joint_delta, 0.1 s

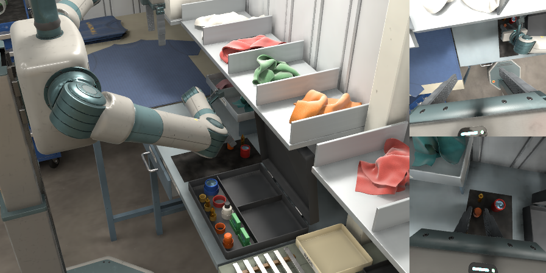R joints 57 -8 -93 71 25 -79 88, 636 179 40, 54 0 -84, 0 -100 0, 35. L joints 72 70 -47 125 101 -115 55, 439 407 417, 0 0 -100, 0 -100 0, 128. Torso joints 783. Base. Camera 7 -1286 1191, 28 77 -58, 94 -35 -2

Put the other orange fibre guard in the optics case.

R499502501503498503502495 B500500500
